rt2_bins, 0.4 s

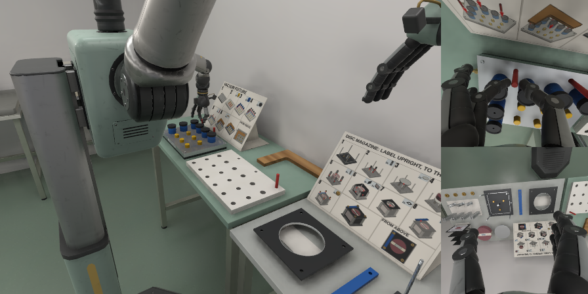R 402 -537 499, 0 0 -100, 0 100 0, 126, tips 0 -75 145, 23 74 147, 0 74 147, -23 74 147. L 573 589 72, -1 5 -100, 9 -99 -5, 13, tips 0 17 145, 23 -77 146, 0 -14 147, -23 -77 146. Base. Camera -68 -729 622, 45 77 -45, 87 -50 1

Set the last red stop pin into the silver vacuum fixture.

0 128 128 128 128 128 128 0 128 128 128 128 128 128 128 128 128 128 128 128 128 114 150 128 128 129 205 128 129 128 128 112 118 128 126 128 128 112 118 128 128 128
